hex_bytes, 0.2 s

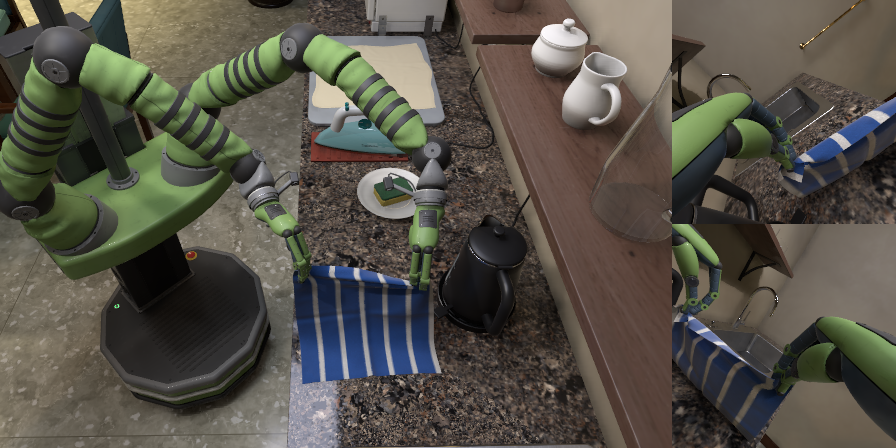R -65 812 571, 28 80 -53, 37 -60 -71, 0, tips 9 38 145, 23 40 144, 9 51 148. L 172 819 561, 1 94 -33, 10 33 94, 0, tips 13 -36 146, 22 -45 142, 6 -49 143. Camera 991, 1 76 65, 100 -1 0

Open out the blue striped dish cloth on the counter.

801800800800800800FFF800800800800800800800800800800801800800800800FFF800800800800800800800800800
